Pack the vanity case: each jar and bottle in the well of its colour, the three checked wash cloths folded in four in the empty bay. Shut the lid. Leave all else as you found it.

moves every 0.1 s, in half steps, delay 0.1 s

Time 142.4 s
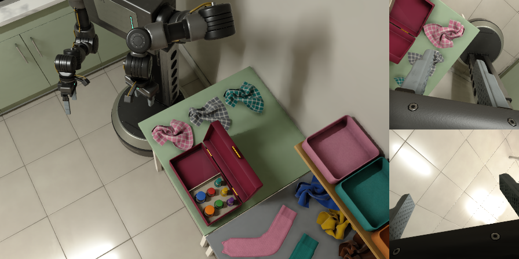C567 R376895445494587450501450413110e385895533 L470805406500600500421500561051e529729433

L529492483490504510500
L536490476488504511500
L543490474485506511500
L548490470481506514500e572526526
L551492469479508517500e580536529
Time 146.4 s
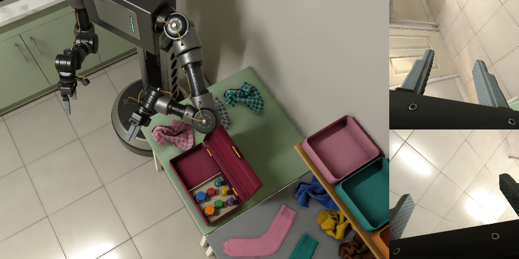C567 R377895445494587450501450413110e385895533 L447889402455557431528582550051e528841403

hold
B500500502
B500500512
B500500527
L503500502 B500500543
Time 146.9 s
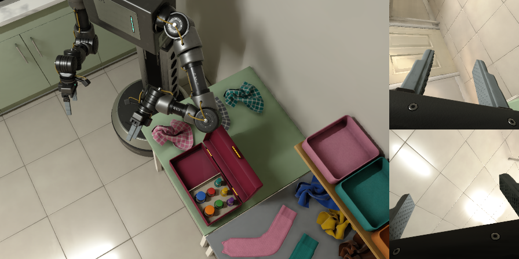C567 R378895443495587450503450413110e385895533 L449889402457557430527582551051e530841404

R504498498 L506500502 B500500555
B500500565
R503500499 B500500570
L500500500 B500500573
B500500570
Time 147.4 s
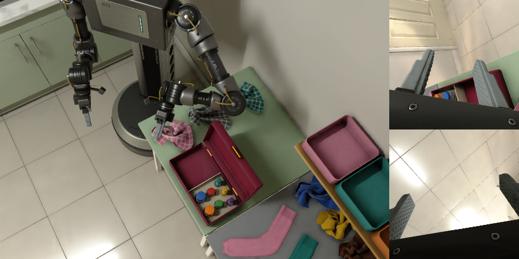C567 R401895428507587450522450416110e387895518 L480889405474557422515582555051e555841423

B500500564
B501500556
B501500544
B500500528
R497500501 L496500499 B500500513
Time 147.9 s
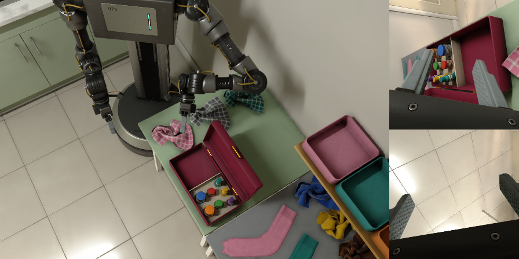C567 R424895420516587453539450422110e392895504 L506889413490557419503582557051e577841448

R494498501 L496498499
hold
L498500499
R502500501
hold
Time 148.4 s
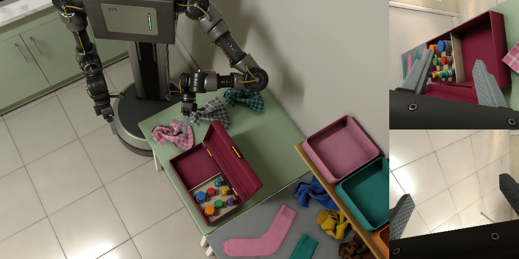C567 R425895419517587453540450423110e393895503 L506889413491557419503582557051e579841451

hold
hold
hold
L496500499
L488498499500502500500
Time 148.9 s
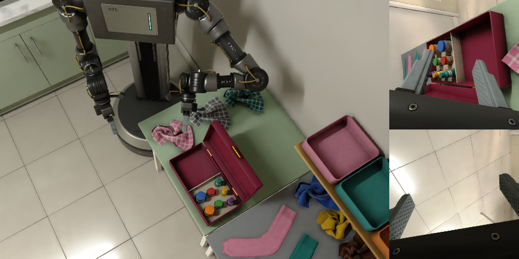C567 R425895420517587453540450423110e392895503 L506889413491557418503582557051e579841451

L474496499498506499500e488516499
L460492499498508499500e484526499
L445490498497510501500e474536499
L436486497496512499500e464542499
L426482497496514499500e458552500
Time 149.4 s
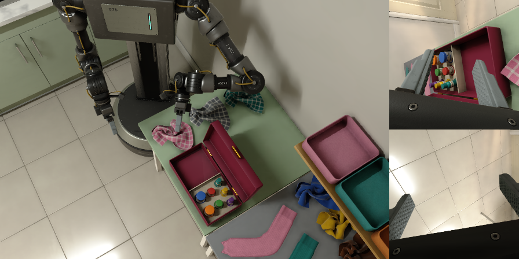C567 R425895420517587453540450423110e393895503 L497888413486556418506583556051e576846451

L419476497496514499500e454558507
L418472499496514499500e449564513
L419468497496512499500e442568521
L427464496497510501500e437572527
L437464493497508501500e434574535
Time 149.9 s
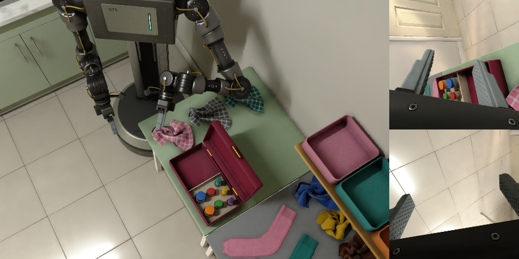C567 R425895420517587453540450423110e393895503 L477882412478554419514584552051e563862454

L450464492500506500500e430574544
L464468489501504498500e430572551
L482476487504502498500e429568560
L500486486507498497500e429564567
L517498485509496497500e431554571
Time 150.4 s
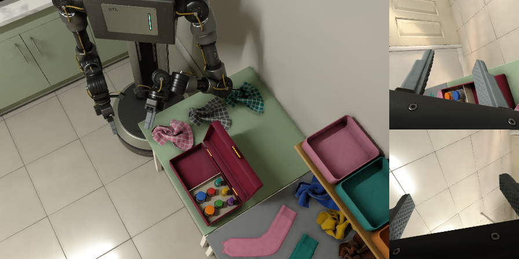C567 R425895420517587453540450423110e393895503 L467875410475556421516583554051e545881467

L531512487512496496500e433546575
L542524492515494496500e438540576
L550536501516494494500e439532577
L558546508517494493500e445526576
L559552514519496494500e451518571
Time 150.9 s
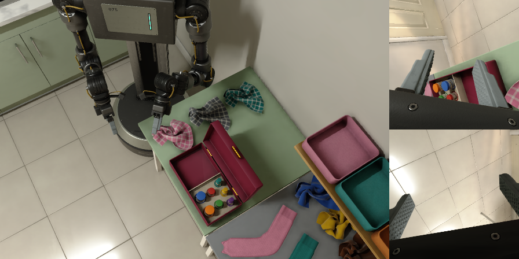C567 R425895420517587453540450423110e393895503 L475879407480567428517575564051e527894488

L557556520519496494500e456514567
L553554525518496495500e463508560
L547548528515496496500e471504548
L538542526514498497500
L530532521511498498500
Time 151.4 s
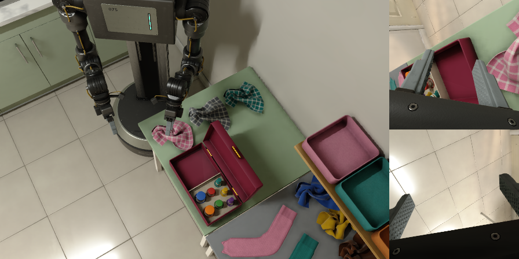C567 R425895420517587453540450423110e393895503 L490894414485579440518561577051e515897505

L521524515508498498500
L513514509
L505506503501500498500
L502500501
hold
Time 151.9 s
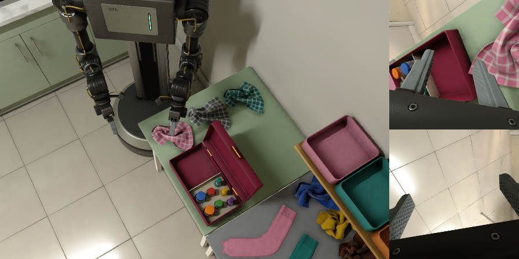C567 R425895420517587453540450423110e393895503 L494899416486582444518557580051e513897510

hold
B500500502
B500500511
B500500527
R503500499 L502500501 B500500544
B500500557
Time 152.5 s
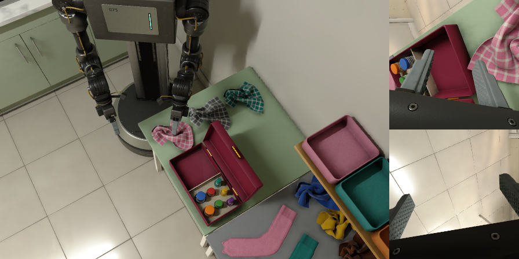C567 R429895419519587454543450424110e394895501 L498899418489582444515557580051e514897512

L503500502 B500500566
R502500501 B500500570
B500500569
B500500564
B500500555
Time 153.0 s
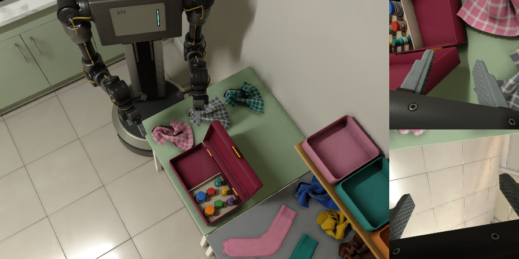C567 R457895416529587459559450436110e403895487 L524899432502582443496557582051e517897527

B500500542
B500500526
L498500499
R496500499 L497500498
hold
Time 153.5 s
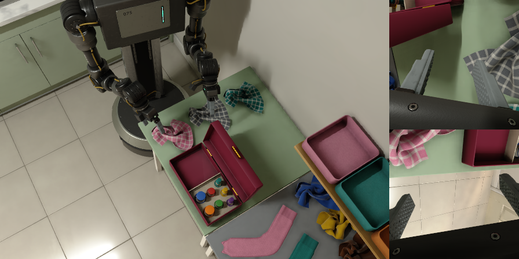C567 R473895418534587464567450445110e410895481 L537899442509582443485558580051e517897536

hold
hold
R502506501502500501496
R502512501505500503485
R503524499509500508500
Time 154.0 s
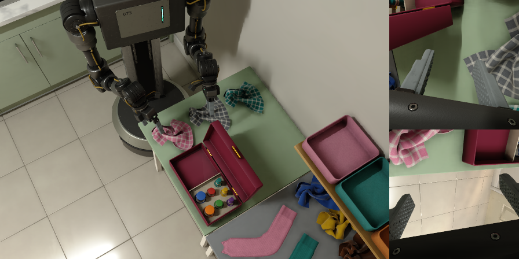C567 R472896418534587464567451445110e410895481 L537899442509582443485557580051e518897536

R506534502511498512481
R508546503516498516500
R509554504519498518478
R509560504521500519500
R509562504522500520480
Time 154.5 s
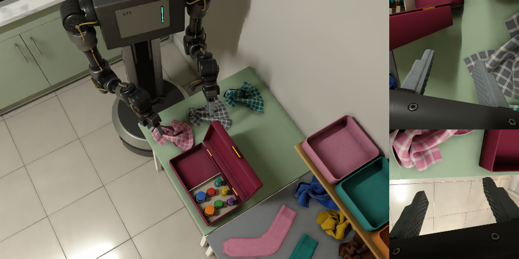C567 R474906418524594475572465440064e413894479 L537899442509582443485557580051e518897536

R509560504521500519500
R508558503519498518488
R508556503517498517500
R508552503515500513500
R506550502510500510500
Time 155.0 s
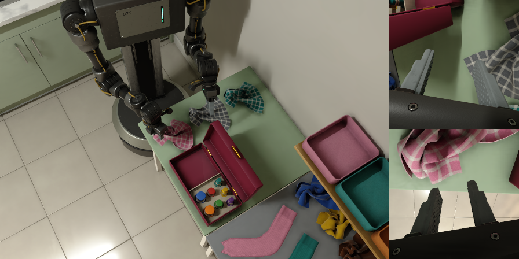C567 R476921419508599493577489437034e419892475 L537899442509582443485557580051e518897536

R504546501507500507500
R503536499505500506500
R502528501504500505500
R502520501
R502512501
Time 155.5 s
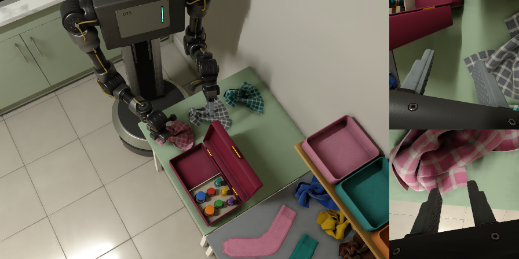C567 R477932419501600500577499436034e422891473 L537899442509582443485557580051e518897536

R500506500500500500500
hold
hold
hold
R500506500
R500512500
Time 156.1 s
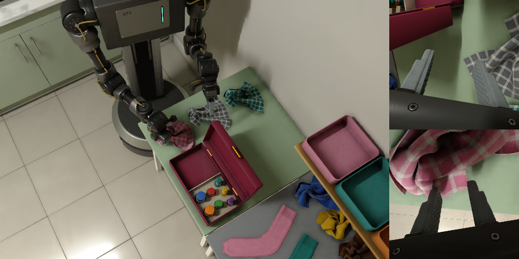C567 R477934419500600500577500436034e422891473 L537899442509582443485557580051e518897536

R500520500
R499524502
R500522500
R500516500
R500510500
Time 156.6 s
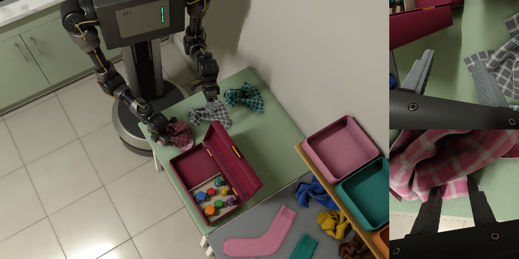C567 R477939419500600500577500436034e422891473 L537899442509582443485557580051e518897536

R500508500
hold
hold
R500506500500500500495
R500504500500500500490
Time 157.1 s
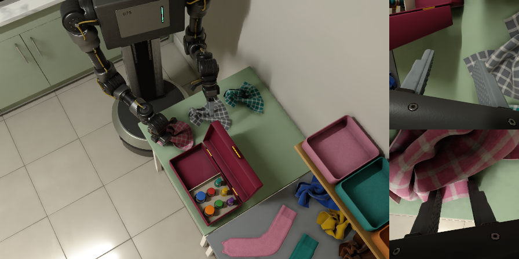C567 R477939419500600500577500436034e422891473 L537899442509582443485558580051e518897536

hold
hold
hold
R500504500498500499495
hold
R500504500500500500497
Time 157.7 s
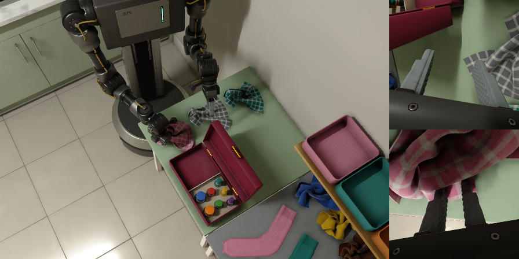C567 R477939419500600500577500436020e422891473 L537899442509582443485557580051e518897536

R500504500500500500490
hold
R500504500498502499505
hold
hold
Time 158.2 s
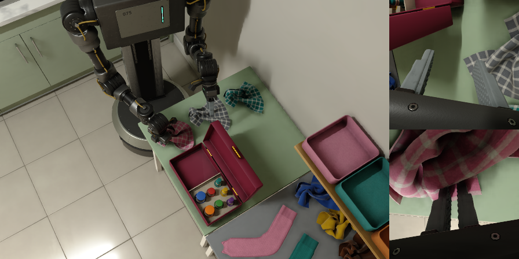C567 R477939419500600500577500436010e422891473 L537899442509582443485557580051e518897536

hold
R500504500500500500495
hold
hold
hold
R500504500500500500497
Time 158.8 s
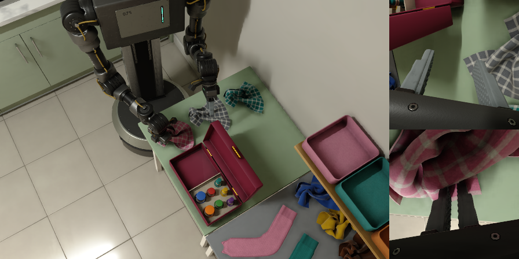C567 R477939419500600500577500436010e422891473 L537899442509582443485557580051e518897536

hold
hold
hold
R500504500500500500495
hold
hold
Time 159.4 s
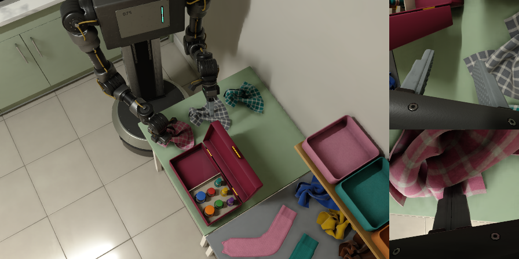C567 R477939419500600500577500436000e422891473 L537899442509582443485557580051e518897536

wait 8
R499504497
R499504494
R501504488
R503504485
R503504482
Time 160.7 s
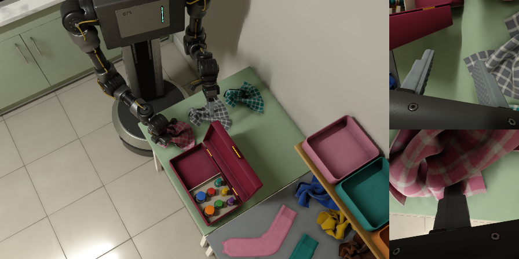C567 R477939418500600500577500436000e422891472 L537899442509582443485558580051e518897536

R502504480
R502504480
R502504480
R501504481
R501504481
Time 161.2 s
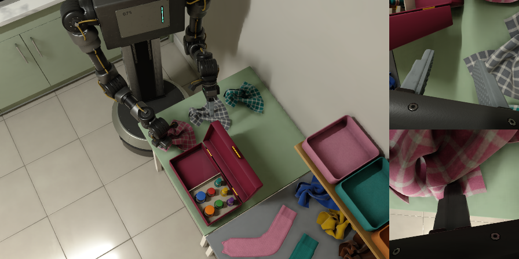C567 R478939413500600500577500436000e424889469 L537899442509582443485558580051e518897536

R502504487
R501504491
R499504494
hold
hold
hold
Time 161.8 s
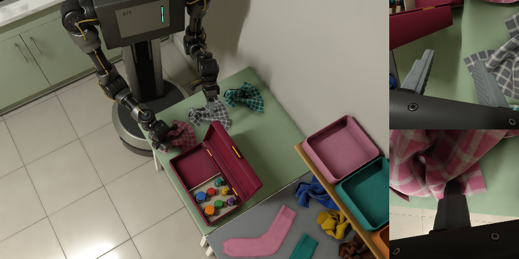C567 R479939411500600500577500436000e425888467 L537899442509582443485558580051e518897536

R498500499 L496502499501498503500
R498494499 L490506498501494506500
R499484497 L482512497500490510500
R501474498 L475516497500486514500
R498466499499500497500 L470520498499482519500
R495466497499498497514 L465520498500476522500
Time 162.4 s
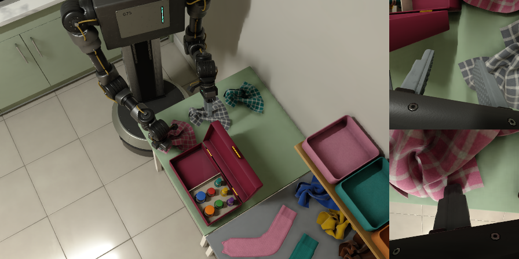C567 R478936411500600500577500436000e425888467 L533901441508583444476556579051e517897536

R493470493499498497508 L467518499503474524500
R492476490501498496510 L471518499505472525504
R491482489500496493500 L473516501505472525500
R489486488500496493509 L476514503506472523500
R489486488499496494500e494502498 L478512504505470525500
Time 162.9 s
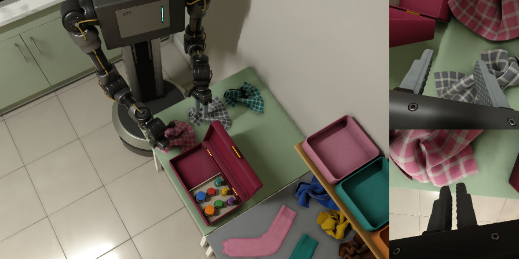C567 R477929409504600500578497438010e426888468 L526906441503585447447546571055e517897537

R489488488499496494504e492502497 L479510502503470524504
R489488485499496494500e494502498 L478512500500470524500
R490490486500496493500e497500501 L480510501498470523500
R494492491e497500498 L487506501500480514500
Re493500495
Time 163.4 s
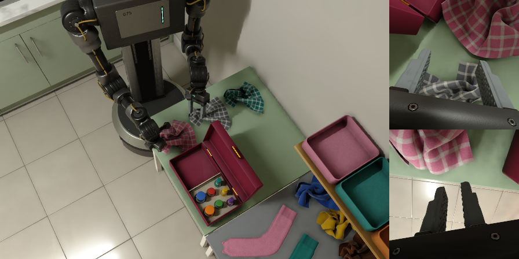C567 R474926406509600499580492440019e425889467 L520908441499586449424532556059e514897538

R500498500500500500505 L500500500499500502500
R496496495498498499500 L493504500499490509500
R490492490498498496504 L483508500497476518505
R486488488499496494500 L480510501495468521500
R489488488500496493500 L482510502494468523500
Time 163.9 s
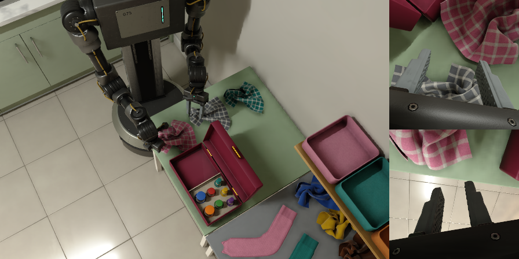C567 R473925404512599499581490442028e424889467 L518909442497585448414524545059e514897539

R496492492e499498497 L487506501497478515500
Re494498491
R498500499500500500505 L498500499499498502500
R497498498501498498500e496498492 L493504500501492506500
R493494495499498497504 L487506501502478511500
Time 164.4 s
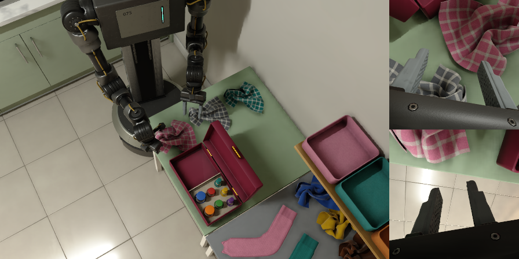C567 R471923402515599499581487443033e424888466 L515911442497584445406516530064e519897542

R495490494498496496500 L487508501504468515500
R499492494501496496505 L487510501507466517500
R499492494501496496500 L483510503511466520500
R496494495501496496505 L479510502511466520500
R495492497 L479510502511466520500
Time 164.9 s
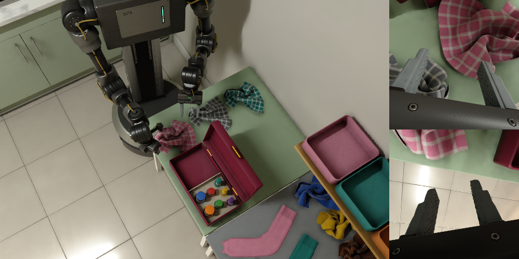C567 R471921401518598500582484446042e424888466 L512913442500586449400502505064e533897538

R497492498499496497504 L483510503511466520500
R498492496499496497500 L483508503510468521500
R498494496501496496505 L483508503507468522500
R498494496 L482508502505468521500
R498492496499496497506e498498492 L482508502505468521500
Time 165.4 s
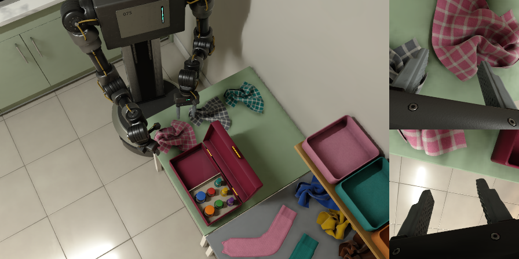C567 R470919400522598501584482448056e426888466 L508915443497590457404485475064e529897535

R498492496499496497500e497498491 L483508500504468519500
R498494496501496496500 L483510500504468519500
R497494498502496497500 L483510500504468515500
R497494498501496498500 L482510502506470512500
R496496495500496500500 L484510501511470508500
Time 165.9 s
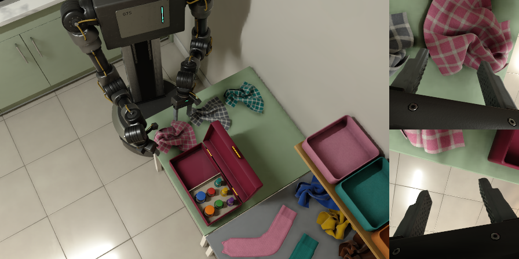C567 R469918399525597502585479451062e426887465 L503918443494591459420471447064e528897534

R498498496500496500500 L483512503515468506500
R498498496500496500500 L482512502519468504500
R496498495500496500500 L482512502519468504500
R496496495500494500500 L481512504521468505500
L481512506521468505500
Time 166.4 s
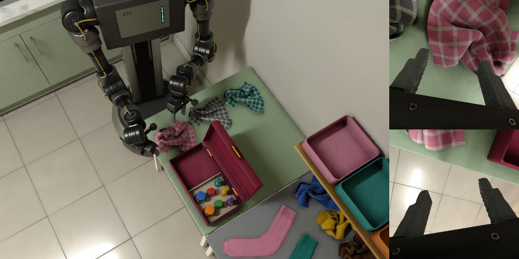C567 R468917398525597503587479454062e426887464 L498921443500596471440477424064e531896524

R498498496500496500500 L479512505520468506500
R498498496500496500500 L479512502519468508500
R498498496500496500500 L482510502516470509500
R497498498500496500500 L483508503514476507500
L488506504511482505500
